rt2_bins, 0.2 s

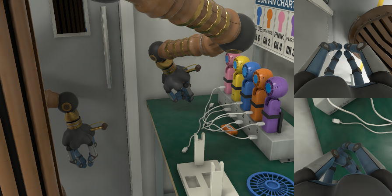R 677 187 858, 54 -3 -84, -84 6 -54, 0, tips 0 35 115, 10 0 179, -1 -7 139, -10 0 179. L 205 281 670, 16 0 -99, 34 -94 6, 16, tips 0 18 179, 18 0 178, 0 -18 179, -17 0 178. Base. Camera -193 -755 1386, 52 76 -38, 81 -58 -4

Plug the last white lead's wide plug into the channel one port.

0 133 125 128 127 131 101 255 128 128 128 128 128 128 128 128 128 128 128 128 128 128 128 128 128 128 234 128 128 128 128 128 128 128 128 128 128 128 128 128 128 128
